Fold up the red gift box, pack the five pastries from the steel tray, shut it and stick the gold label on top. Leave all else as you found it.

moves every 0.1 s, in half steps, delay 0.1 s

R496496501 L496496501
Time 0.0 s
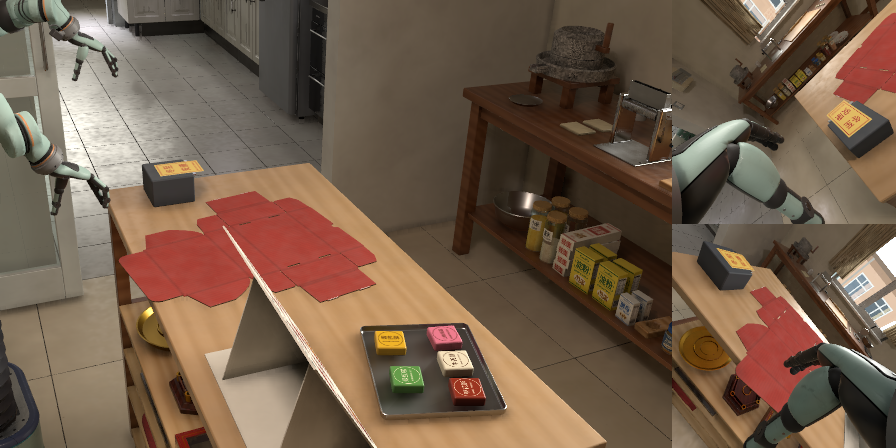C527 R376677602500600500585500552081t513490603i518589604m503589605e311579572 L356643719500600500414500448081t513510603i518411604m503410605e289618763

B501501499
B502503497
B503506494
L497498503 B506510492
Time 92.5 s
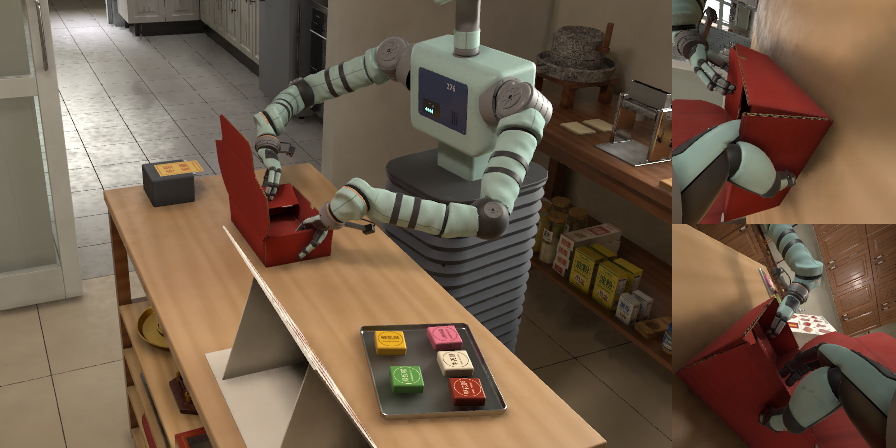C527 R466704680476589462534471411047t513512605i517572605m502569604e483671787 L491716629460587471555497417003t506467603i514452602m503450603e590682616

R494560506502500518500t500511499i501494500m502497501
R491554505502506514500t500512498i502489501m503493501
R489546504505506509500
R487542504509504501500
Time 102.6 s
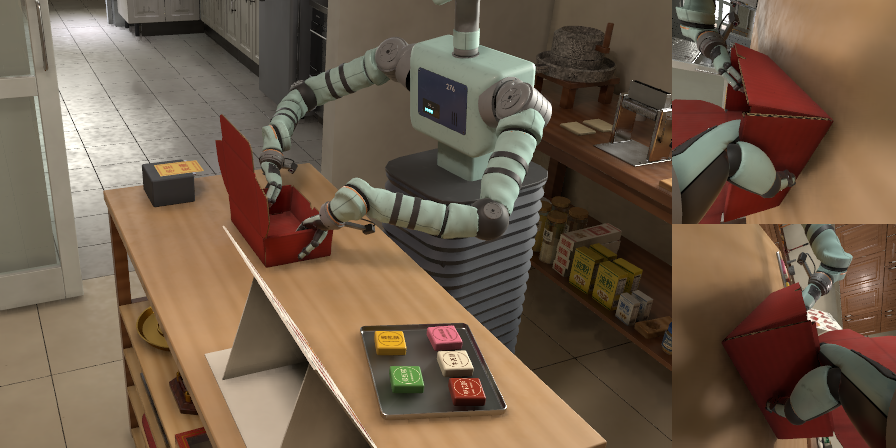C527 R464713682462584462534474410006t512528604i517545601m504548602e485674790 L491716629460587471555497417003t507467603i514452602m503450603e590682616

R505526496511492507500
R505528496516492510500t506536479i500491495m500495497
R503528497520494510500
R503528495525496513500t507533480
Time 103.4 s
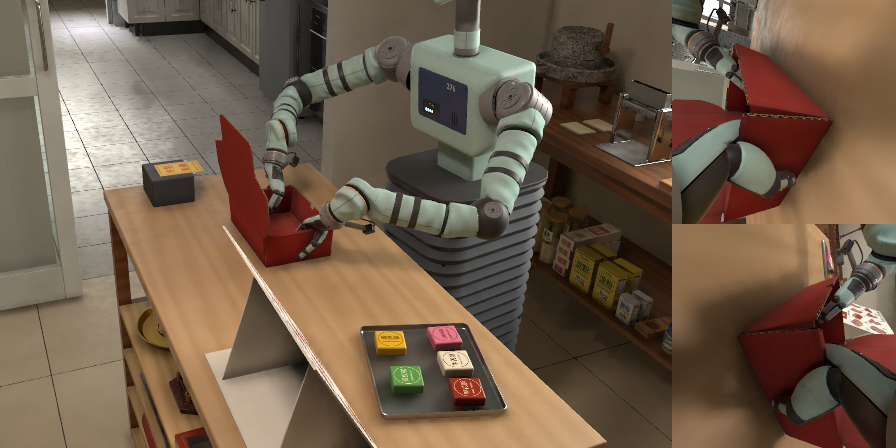C527 R464715683451587489538510408004t509532602i516548602m503549602e481669781 L491716629460587471555497417003t507467603i514452602m503450603e590682616

hold
hold
R501504496495500497500t506525488i500490497m501495499 L494502502504506505500t508475488i502511496m501506498
R502482493488500495500t502509497i500497499m500498500 L489482504506510506500t503491497i501503499m500502499
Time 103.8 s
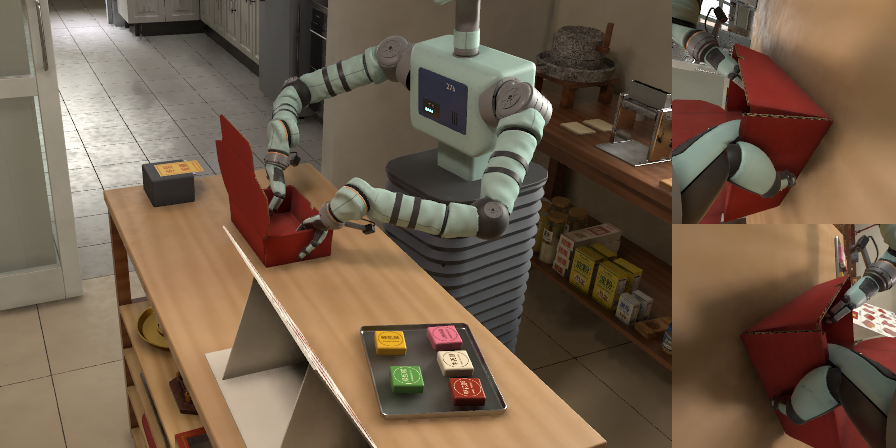C527 R464715683449586492539514409004t509532602i516548602m503549602e480668778 L491716629460587471555497416003t507467603i514452602m503450603e590682616

R502442493491500497500t499500500i500501500m500501500 L489444504t499500500i500499500m500499500
R503402497t499501499i500500499m500500499 L496408508504504505500
R509388503497502499500t500502499i500501500m500501500 L505396509t500498499i499498500m500498500
R511390507497504497500m500501500 L511398507503500501500t500496499
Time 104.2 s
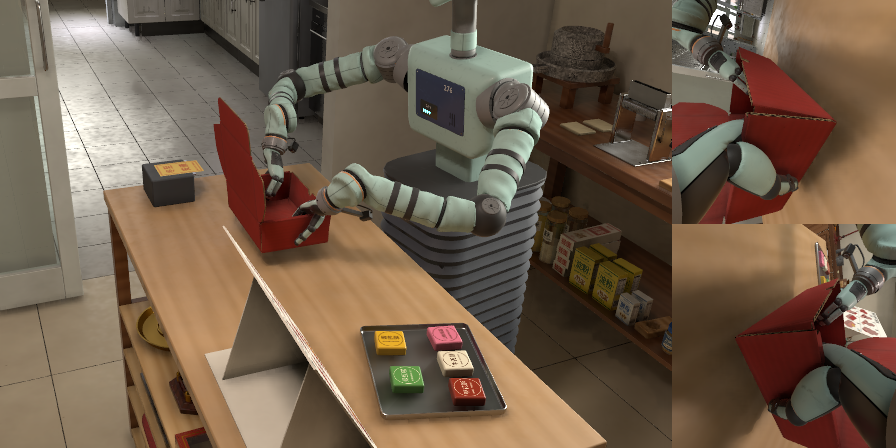C527 R464702682451586488538509408009t509528604i516549602m503549602e478663781 L488703629457587475552501414009t506472604i514452602m503450603e589677613

R514414518496512489500t500500499i500504501m499504500 L521414500510492497500t500499498i499496500m500496500
R517440532494520481500t501498499i500505501m500505501 L530432490517484494500t501502499i500495501m500496501
R517458541491524478500t502488501i501515503m500512502 L539450485520480491500t503512500i500487502m500489501
R517466545490526476500t502492501m501507501 L548462485522478489500t504508501i502490502m500494501
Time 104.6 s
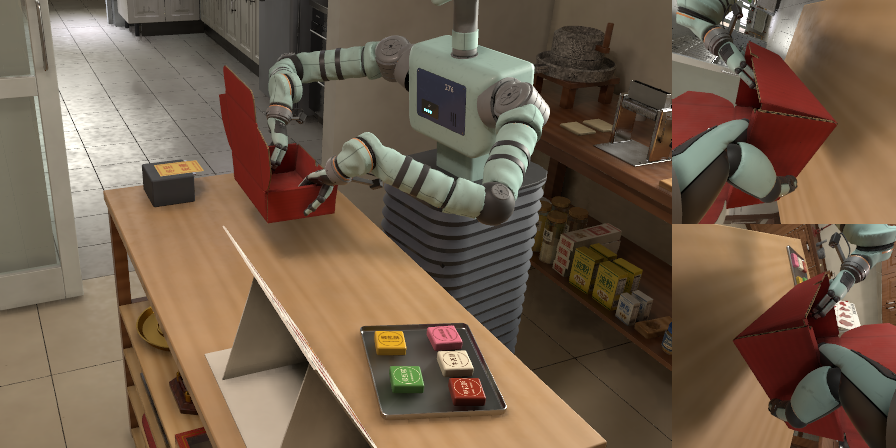C527 R467685687459590489528501404018t510527603i516557604m503558604e476652785 L494686628462590479558506419017t507472603i513443604m503441605e590668607

R518470549490528476500t502489501i502514500m501508500 L551468481522476489500t504511501i503487501m500493500
R518470549490528476500t501494501i502508500 L550470479522476491500i505492500m500499499
R513472553492528475500t501490501i501510499m500501499 L552472473522474491500t502510500i505490499m500499498
R502498499500500500500t501492500i500505500 L502498499500500500500i503496500m500504499
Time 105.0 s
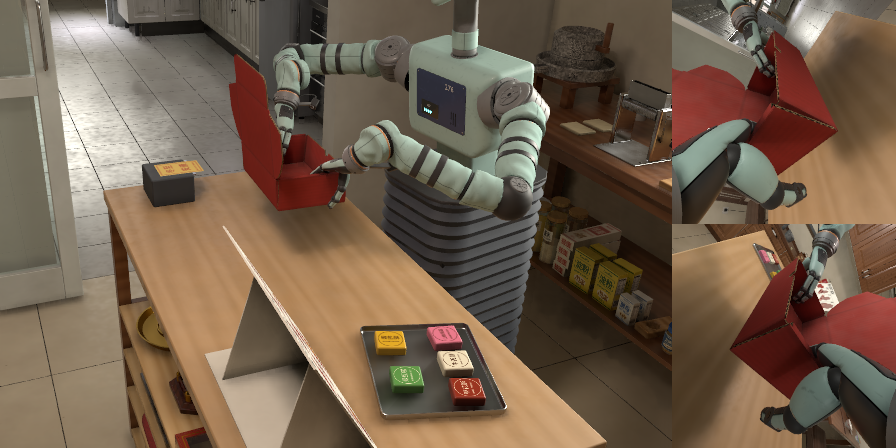C527 R473679695472596491507492401053t512516604i520581604m505582606e477647794 L503679628473595487572511432051t511484604i519421604m504419606e597663603

Rt501490500i498502501m498491499 L485506507495510504500t501504500i500503501m498515499
Ri498499501m498493499 L494502502i498506501m499514499
Ri498495501m499496500 Li497508501m499510500
R504494505i499492501m499494500 Li498508501m499509500
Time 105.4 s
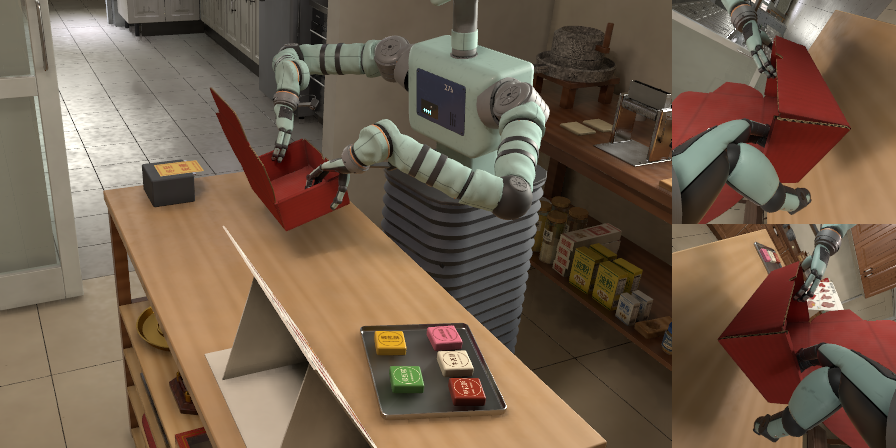C527 R472680694471595491510494401065t513505604i518584604m504581604e477647793 L502680628472595486571510430053t512489604i520422605m504425604e597662602

Ri500492501m499493501 Li499507501m499509500
Ri500494501m499492501 Li499506500m499510499
Ri500495500m499491500
Rm499490500 Lm499511499
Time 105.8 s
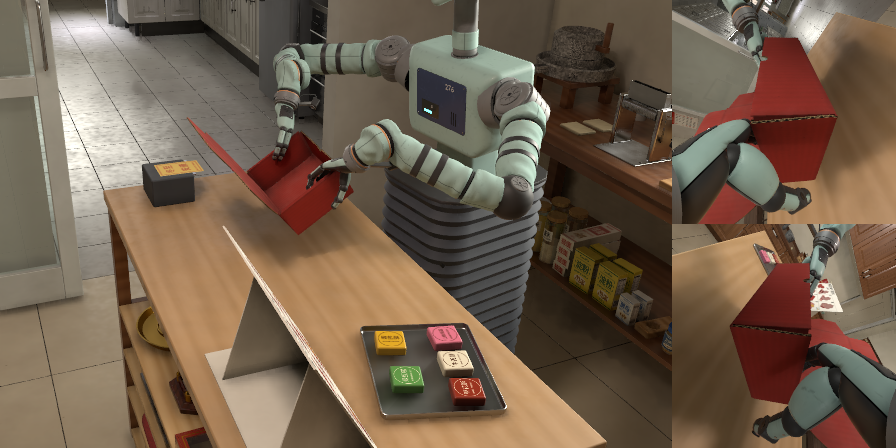C527 R473679694471595490510493401062t513505604i518577605m504580605e477647794 L503680628472595487571511430048t512489604i518431606m504426605e598662602

Ri500496500 Li500502500
Rm499490500 L503496501500500500500m499512499
Rm499489500
Lm500512498
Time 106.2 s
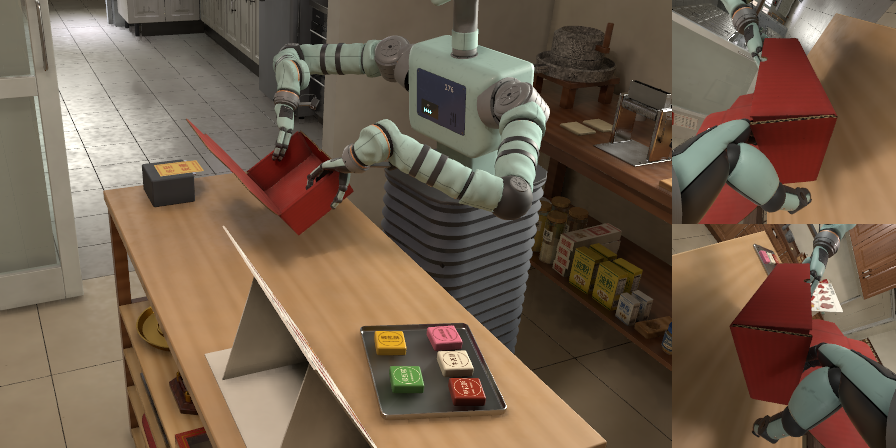C527 R473679694471595490510493401060t513505604i518576605m504579605e477647794 L502680629472595487570511430047t513489604i518432605m503427606e597662603

Rm499489499 Li500502500
Rt500501500m499494500 Lt500501501i500501500m500511498
Rt500503500i500496500m499497500
Rt500508500i500494500 Lt500501500
Rt500513499i499490500m500495499 Li500500499
